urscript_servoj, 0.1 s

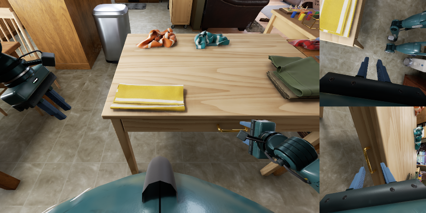R joints -18 47 -5 128 -163 55 -52, 422 -310 799, 74 3 -68, 68 -3 74, 45. L joints 100 75 -98 115 108 -78 -52, 389 275 950, -1 -34 -94, -100 0 1, 24. Torso joints 355. Base. Head 0 48. Camera 108 0 1282, 67 0 -74, 0 -100 0
servoj([-0.3207, 0.8232, -0.0846, 2.2371, -2.8411, 0.9555, -0.9088]) # right
rq_move(151) # right
servoj([1.7458, 1.3099, -1.7182, 2.0136, 1.8936, -1.3559, -0.9011]) # left
rq_move(200) # left
set_torso([0.355])
set_base([0.000, 0.000, 0.0000])
set_head([0.0007, 0.8372])

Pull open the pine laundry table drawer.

servoj([-0.3673, 0.5262, 0.0557, 2.1962, -2.8570, 0.9274, -1.2324]) # right
servoj([1.7454, 1.3095, -1.7185, 2.0138, 1.8926, -1.3552, -0.9005]) # left
set_head([0.0019, 0.8365])
